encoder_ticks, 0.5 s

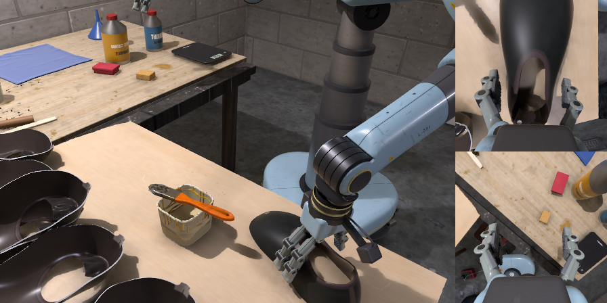R joints 42 0 86 0 -104 0, 634 -242 266, 34 0 -94, 0 -100 0, 104. L joints -13 59 70 74 -64 -90, 280 628 26, 4 -11 -99, -92 -39 1, 104. Torso joints 361. Camera 490 1099 583, -9 -83 -55, -100 10 2
2530,2050,3028,2051,867,2051,104,1903,2723,2847,2888,1322,1030,104,361

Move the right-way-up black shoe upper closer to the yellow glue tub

2531,2050,3027,2052,867,2051,104,1784,2863,2954,3014,1379,1108,104,361
